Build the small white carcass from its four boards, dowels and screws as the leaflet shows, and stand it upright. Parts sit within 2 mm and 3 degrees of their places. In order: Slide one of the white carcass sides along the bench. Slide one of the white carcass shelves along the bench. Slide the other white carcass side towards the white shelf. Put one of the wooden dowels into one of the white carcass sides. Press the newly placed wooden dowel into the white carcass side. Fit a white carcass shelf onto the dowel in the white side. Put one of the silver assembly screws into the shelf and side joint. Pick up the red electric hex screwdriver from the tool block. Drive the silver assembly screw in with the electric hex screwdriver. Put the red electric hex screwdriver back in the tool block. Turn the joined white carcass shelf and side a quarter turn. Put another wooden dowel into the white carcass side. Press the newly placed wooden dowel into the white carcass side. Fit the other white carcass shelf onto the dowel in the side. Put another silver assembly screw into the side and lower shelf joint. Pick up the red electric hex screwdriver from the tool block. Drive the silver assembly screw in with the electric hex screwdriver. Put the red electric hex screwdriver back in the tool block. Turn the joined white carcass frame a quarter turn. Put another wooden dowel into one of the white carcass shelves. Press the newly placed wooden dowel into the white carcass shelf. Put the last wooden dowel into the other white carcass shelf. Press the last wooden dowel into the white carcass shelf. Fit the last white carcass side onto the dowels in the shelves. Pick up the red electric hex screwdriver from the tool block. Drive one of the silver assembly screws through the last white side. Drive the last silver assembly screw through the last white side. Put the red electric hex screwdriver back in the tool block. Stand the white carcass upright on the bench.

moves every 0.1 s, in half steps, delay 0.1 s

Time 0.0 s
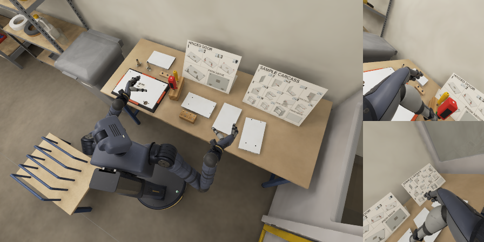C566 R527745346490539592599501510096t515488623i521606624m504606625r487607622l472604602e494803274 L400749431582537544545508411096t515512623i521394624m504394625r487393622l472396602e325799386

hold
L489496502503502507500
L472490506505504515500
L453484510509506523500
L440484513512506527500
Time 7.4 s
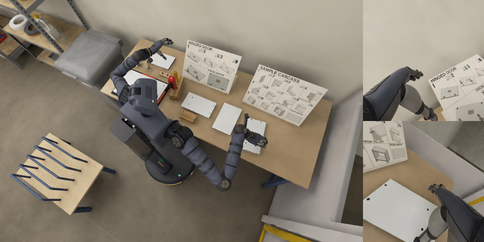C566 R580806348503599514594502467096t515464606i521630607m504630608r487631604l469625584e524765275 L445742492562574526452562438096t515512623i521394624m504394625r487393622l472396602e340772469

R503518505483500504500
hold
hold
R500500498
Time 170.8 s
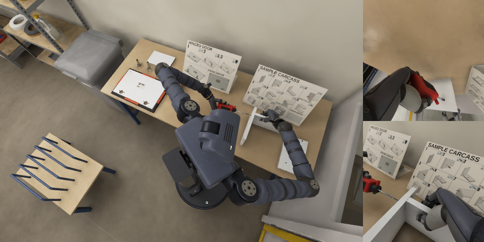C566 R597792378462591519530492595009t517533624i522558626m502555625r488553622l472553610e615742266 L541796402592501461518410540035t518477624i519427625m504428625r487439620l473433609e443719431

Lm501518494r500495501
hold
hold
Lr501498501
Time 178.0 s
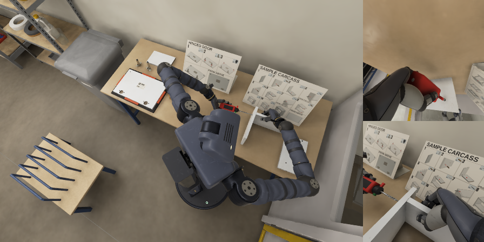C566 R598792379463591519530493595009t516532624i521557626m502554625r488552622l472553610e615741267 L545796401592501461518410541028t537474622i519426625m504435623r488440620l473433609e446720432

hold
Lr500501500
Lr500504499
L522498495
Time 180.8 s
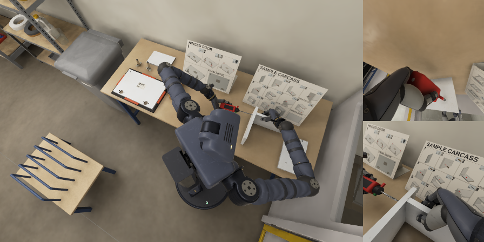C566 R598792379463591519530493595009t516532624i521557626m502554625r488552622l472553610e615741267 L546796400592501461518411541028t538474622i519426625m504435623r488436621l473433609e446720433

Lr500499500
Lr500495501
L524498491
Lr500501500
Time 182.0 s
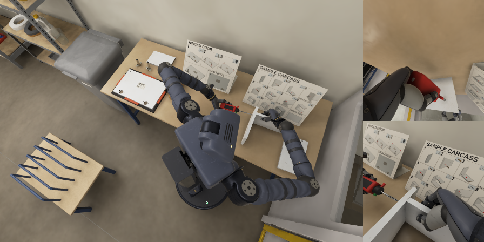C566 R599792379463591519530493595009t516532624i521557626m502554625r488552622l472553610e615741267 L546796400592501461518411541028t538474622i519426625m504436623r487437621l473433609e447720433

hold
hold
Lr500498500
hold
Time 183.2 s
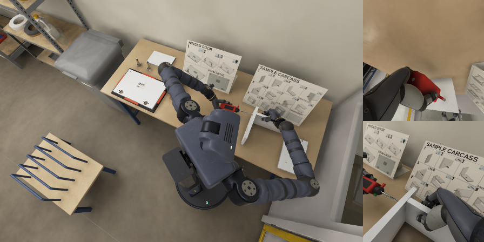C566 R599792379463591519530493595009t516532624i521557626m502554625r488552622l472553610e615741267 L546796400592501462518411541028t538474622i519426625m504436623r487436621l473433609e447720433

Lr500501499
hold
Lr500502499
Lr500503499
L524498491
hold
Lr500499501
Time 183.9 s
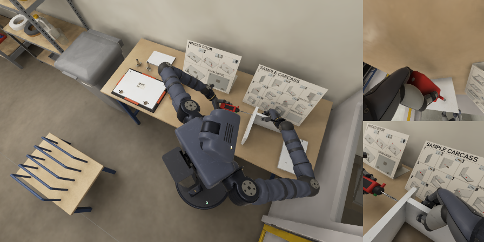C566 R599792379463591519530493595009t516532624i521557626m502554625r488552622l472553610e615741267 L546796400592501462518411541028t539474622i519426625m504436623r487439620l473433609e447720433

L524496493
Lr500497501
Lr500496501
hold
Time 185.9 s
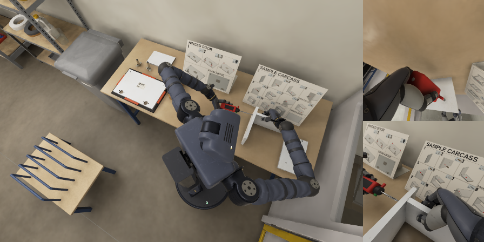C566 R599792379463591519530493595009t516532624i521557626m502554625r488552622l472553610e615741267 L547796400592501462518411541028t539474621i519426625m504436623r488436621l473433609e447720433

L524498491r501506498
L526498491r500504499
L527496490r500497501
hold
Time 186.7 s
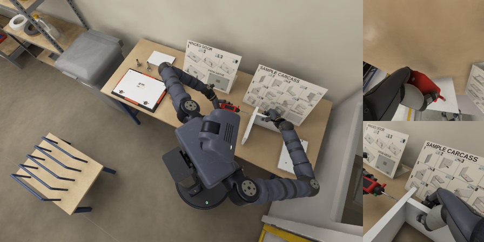C566 R599792379463591519530493595009t516532624i521557626m502554625r488552622l472553610e615741267 L547796400592501462519411542027t540473621i519426625m504436623r488436622l473433609e447720433

L526496491
hold
hold
hold
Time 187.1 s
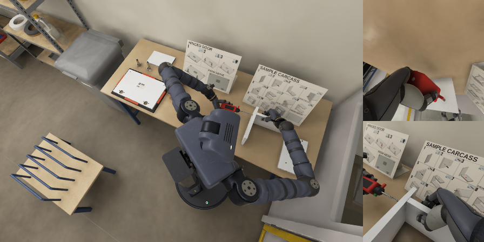C566 R599792379463591519531493595009t516532624i521557626m502554625r488552622l472553610e615741267 L547796400592501462518411541027t540473621i519426625m504436623r488438621l473433609e447721433

hold
L527498490
hold
L524496491
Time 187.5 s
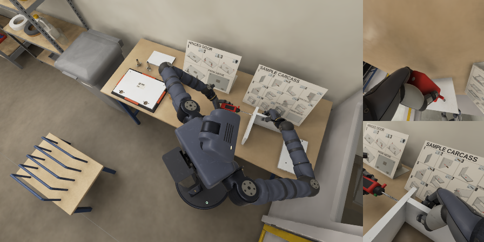C566 R599792379463591519531493595009t516532624i521557626m502554625r488552622l472553610e615741267 L547796400592501461519411542027t540473621i519426625m504436623r488438621l473433609e448721433

hold
hold
L524496491
hold
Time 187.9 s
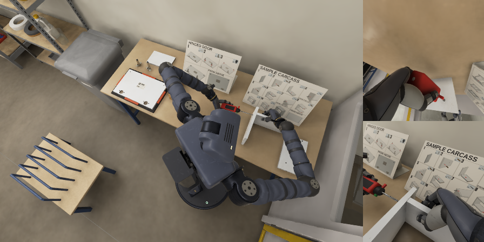C566 R599792379463591519531493595009t516532624i521557626m502554625r488552622l472553610e615741267 L548796400592501462519411541026t540473621i519426625m504437623r488438621l473433609e448721433

hold
hold
hold
hold
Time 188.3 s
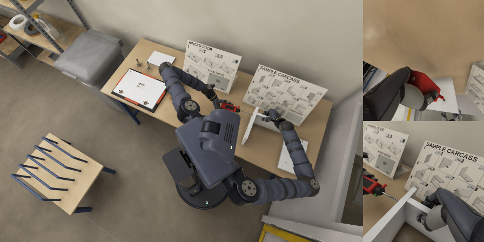C566 R599792379463591519531493595009t516532624i521557626m502554625r488552622l472553610e615741267 L548796400592502461519411542026t541473621i519426625m504437623r488438621l473433609e448721433

L524496491
L524496491
hold
hold
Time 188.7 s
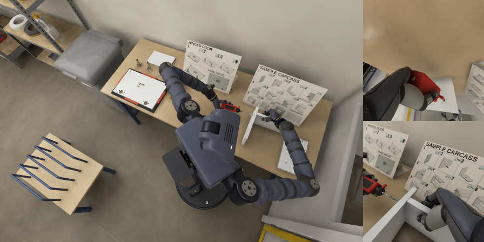C566 R599792379463591519531493595009t516532624i521557626m502554625r488552622l472553610e615741267 L548796399592501462518411541026t540473621i519426625m504437623r488438621l473433609e448721433

hold
L526496491
hold
L524496491
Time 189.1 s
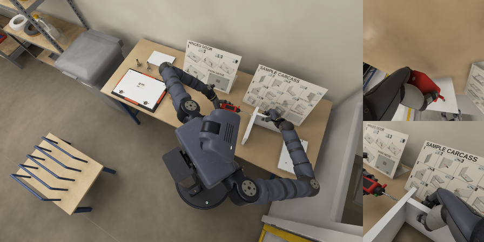C566 R599792379463591519531493595009t516532624i521557626m502554625r488552622l472553610e615741267 L548796399592501462518411541026t540473621i519426625m504437623r488438621l473433609e448721433

hold
hold
L526496491
hold
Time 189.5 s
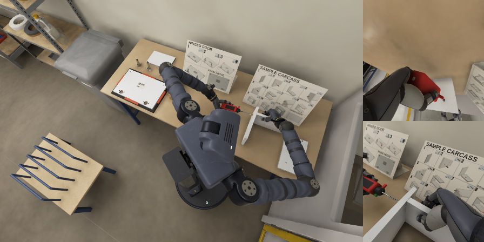C566 R599792379463591519531493595009t516532624i521557626m502554625r488552622l472553610e615741267 L548796399592501462519411542026t541473621i519426625m504437623r488438621l473433609e448721433

hold
hold
hold
hold
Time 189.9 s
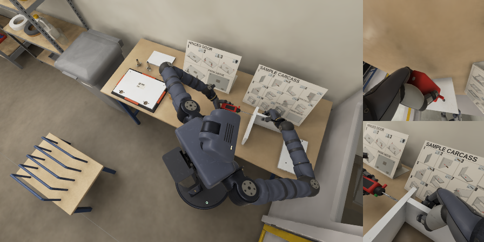C566 R599792379463591519531493595009t516532624i521557626m502554625r488552622l472553610e615741267 L548796399592502462519411542026t541473621i519426625m504437623r488438621l473433609e448721433

hold
hold
hold
hold
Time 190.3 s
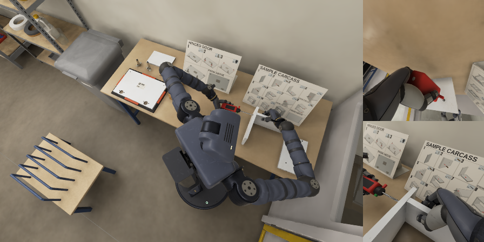C566 R599792379463591519531493595009t516532624i521557626m502554625r488552622l472553610e615741267 L548796399592502461519411542026t541473621i519426625m504437623r488438621l473433609e448721433

hold
L524496491
hold
hold
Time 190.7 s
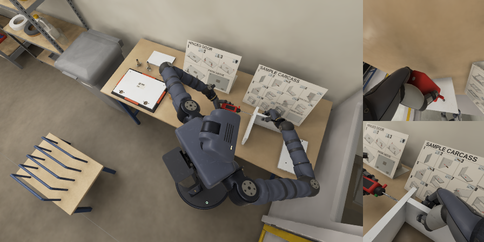C566 R599792379463591519531493595009t516532624i521557626m502554625r488552622l472553610e615741267 L548796399592502462519411541026t541473621i519426625m504437623r488438621l473433609e448721433

L524496491
hold
hold
hold
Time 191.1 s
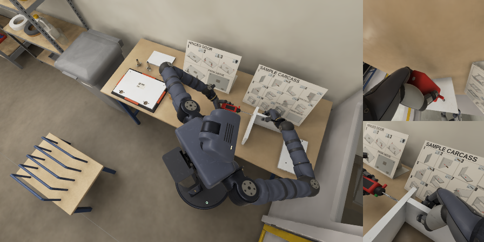C566 R599792379463591519531493595009t516532624i521557626m502554625r488552622l472553610e615741267 L548796399592501462518411541026t541473621i519426625m504437623r488438621l473433609e448721433

hold
hold
L524496491
hold
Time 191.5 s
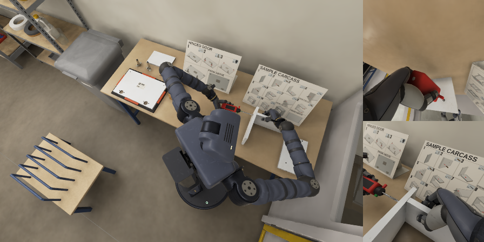C566 R599792379463591519531493595009t516532624i521557626m502554625r488552622l472553610e615741267 L548796399592502462518411541026t541473621i519426625m504437623r488438621l473433609e448721433

hold
hold
hold
L526496491
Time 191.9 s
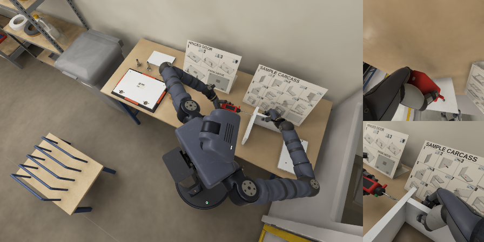C566 R599792379463591519531493595009t516532624i521557626m502554625r488552622l472553610e615741267 L548796399592502462518411541026t541473621i519426625m504437623r488438621l473433609e448721433

hold
hold
hold
hold
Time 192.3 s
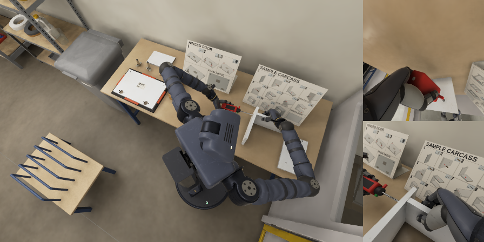C566 R599792379463591519531493595009t516532624i521557626m502554625r488552622l472553610e615741267 L549796399592502462518411541026t541473621i519426625m504437623r488438621l473433609e448721433

hold
hold
L527496490
hold
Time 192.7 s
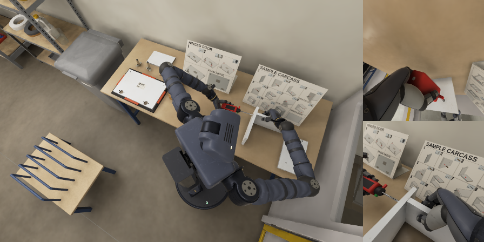C566 R599792379463591519531493595009t516532624i521557626m502554625r488552622l472553610e615741267 L549796399593502462519411541026t541473621i519426625m504437623r488438621l473433609e448721433

hold
L529496490
hold
hold
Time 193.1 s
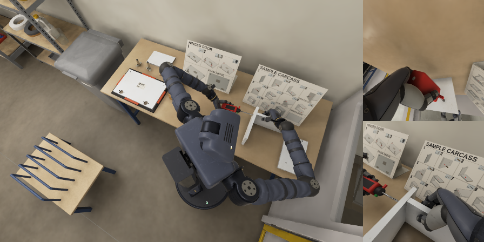C566 R599792379463591519531493595009t516532624i521557626m502554625r488552622l472553610e615741267 L549796399592502462519411542026t541473621i519426625m504437623r488438621l473433609e449721433

hold
hold
L527496490
L524494491
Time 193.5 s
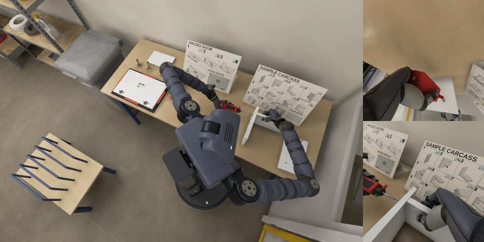C566 R599792378463591519531493595009t516532624i521557626m502554625r488552622l472553610e615741267 L549796399592502462519411542026t541473621i519426625m504437623r488438621l473433609e449721434

hold
L527494490
hold
hold
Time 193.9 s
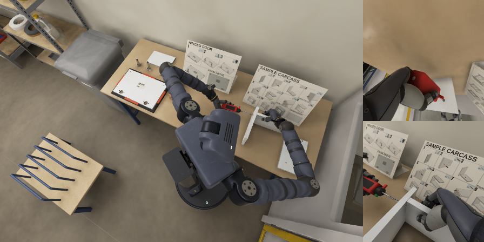C566 R599792378463591519531493595009t516532624i521557626m502554625r488552622l472553610e615741267 L549796399592502462519411541026t541473621i519426625m504437623r488438621l473433609e449721434

hold
hold
hold
hold
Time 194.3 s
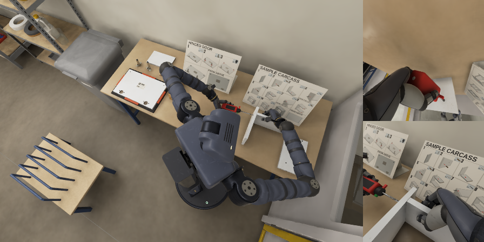C566 R599792378463591519531493595009t516532624i521557626m502554625r488552622l472553610e615741267 L549796399592502462519411542026t542473621i519426625m504437623r488438621l473433609e449721433

L527496490
hold
L527496490
hold
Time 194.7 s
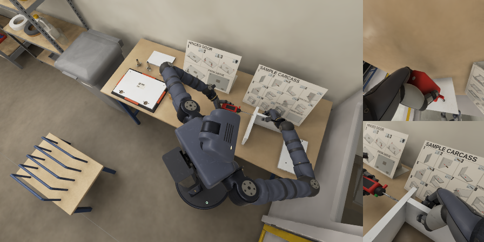C566 R599792378463591519531493595009t516532624i521557626m502555625r488552622l472553610e615741267 L549796399592502462519411542026t542473621i519426625m504437623r488438621l473433609e449721434

hold
L527494490
hold
hold
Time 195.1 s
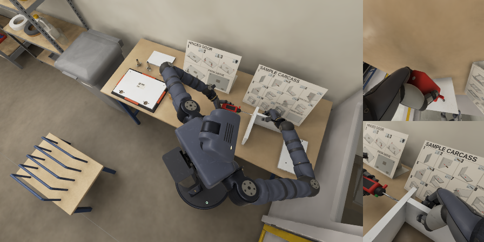C566 R599792378463591519531493595009t516532624i521557626m502554625r488552622l472553610e615741267 L549796399592502462519411541026t542472621i519426625m504437623r488438621l473433609e449721434

hold
hold
hold
hold
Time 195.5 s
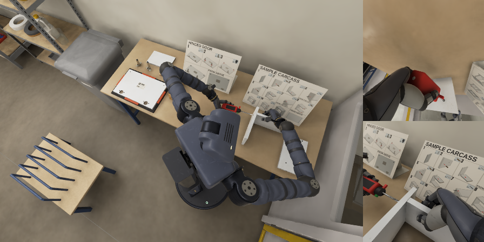C566 R599792378463591519531493595009t516532624i521557626m502554625r488552622l472553610e615741267 L549796399592502462519411541026t542472621i519426625m504437623r488438621l473433609e449721434

hold
hold
hold
hold
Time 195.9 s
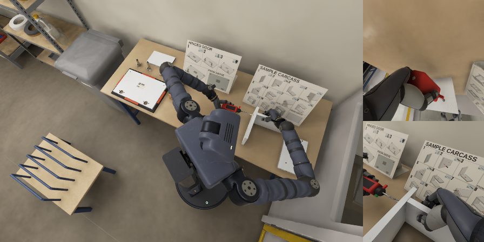C566 R599792378463591519531493595009t516532624i521557626m502554625r488552622l472553610e615741267 L549796399592502462519411542026t542472621i519426625m504437623r488438621l473433609e449721434

L527496490
hold
hold
hold
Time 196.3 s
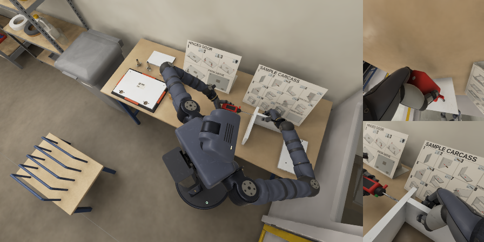C566 R600792378463591519531493595009t516532624i521557626m502554625r488552622l472553610e615741267 L549796399592502462519411542026t542472621i519426625m504437623r488438621l473433609e449721434

hold
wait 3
L527494490
hold
hold
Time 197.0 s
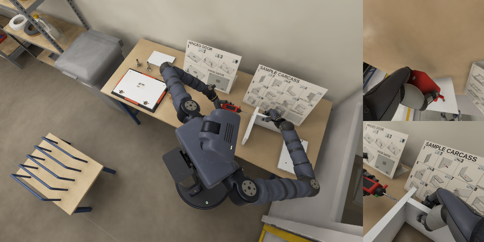C566 R600792378463591519531493595009t516532624i521557626m502554625r488552622l472553610e615741267 L549796399593502462519411541026t542472620i519426625m504437623r488438621l473433609e449721434

hold
hold
hold
hold
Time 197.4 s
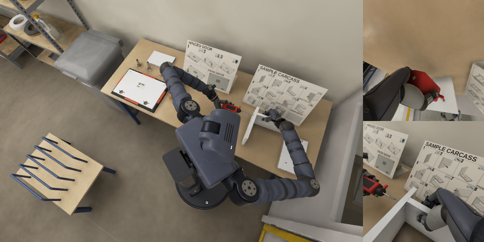C566 R600792378463591519531493595009t516532624i521557626m502554625r488552622l472553610e615741267 L549796399592502462519411542025t542472620i519426625m504437623r488438621l473433609e449721434

hold
hold
hold
hold
